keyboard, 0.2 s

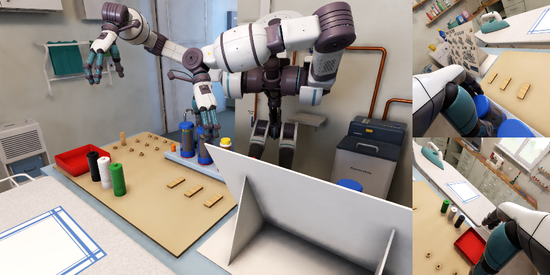R -381 151 1000, 0 100 0, -38 0 -92, 119, tips 21 -13 152, 30 130 154, 6 130 154. L -13 322 826, 1 100 0, -36 0 93, 64, tips 21 -16 153, 30 -100 155, 6 -100 154. Base. Camera 479, -1 38 92, 100 2 0

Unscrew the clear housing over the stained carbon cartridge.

L> e19 x1
